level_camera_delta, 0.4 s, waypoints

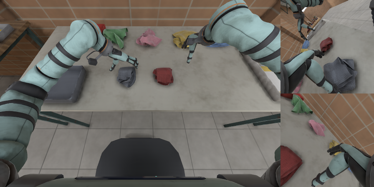R 219 314 375, 0 100 0, 0 0 100, 81, tips 13 -10 103, 18 89 104, 3 90 105. L -82 369 326, 0 100 0, -99 0 -15, 81, tips 13 25 95, 18 -103 95, 3 -105 95. Base. Head 0 49. Camera 445, 0 89 45, 100 0 0

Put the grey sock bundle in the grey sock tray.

R500500500t500500500i500500500m500500500 L506505510500513500500t500489506i500509505m500505502 B500500500
